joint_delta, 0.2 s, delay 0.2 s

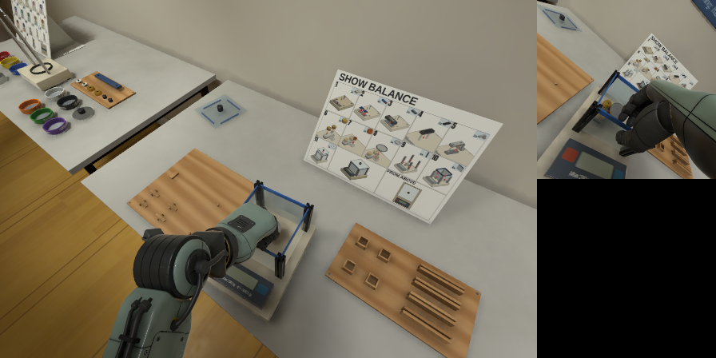R joints -44 -8 106 -21 -61 28, 444 280 137, 10 -2 -99, 94 33 9, 17, tips 20 38 149, 31 74 150, 8 74 150, -13 48 79. Torso joints 786. Base. Camera 347 68 661, 34 50 -79, 80 -60 -3

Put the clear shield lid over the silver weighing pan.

R500503543508458482500t500500500i501499500m500500500r500500500 B500500500
